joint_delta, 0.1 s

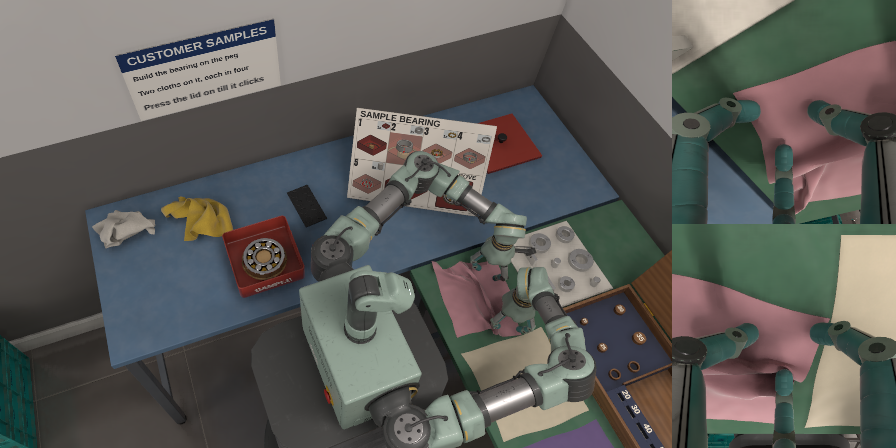R joints 97 7 -113 86 -104 81 -6, 503 10 26, 0 0 -100, -51 -86 0, 52, tips 0 -34 147, 30 17 147, -29 17 147. L joints 88 33 -99 91 -121 95 -58, 538 178 24, 0 0 -100, 5 -100 0, 48, tips 0 32 146, 28 -16 146, -27 -16 146. Torso joints 306. Base. Camera -200 -418 1560, 20 50 -84, 93 -36 1

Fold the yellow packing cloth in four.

R491498497494496494501499t500500500i500500500m500500500 L491498499494496492502504t500501501i501500501m498499501 B500500500
